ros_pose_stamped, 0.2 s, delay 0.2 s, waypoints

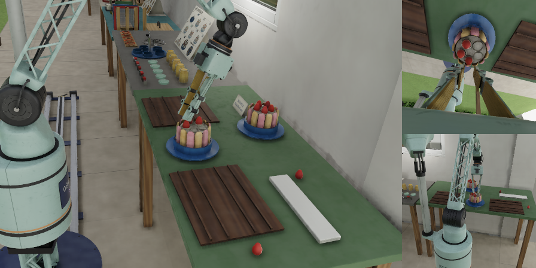R 576 35 157, -40 -14 -90, 33 -94 0, 30. Base. Camera 477 -1209 743, 11 87 -47, 99 -9 7
pose: {position: {x: 0.5765, y: 0.0349, z: 0.1573}, orientation: {x: 0.962, y: 0.162, z: -0.217, w: 0.039}}
gripper: {position: 0.0301}
base: {forward: 0.0000, left: 0.0000, turn_left: 0.000}

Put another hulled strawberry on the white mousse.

pose: {position: {x: 0.5834, y: -0.0020, z: 0.1775}, orientation: {x: 0.961, y: 0.155, z: -0.226, w: 0.036}}
gripper: {position: 0.0341}
base: {forward: 0.0000, left: -0.0001, turn_left: 0.000}
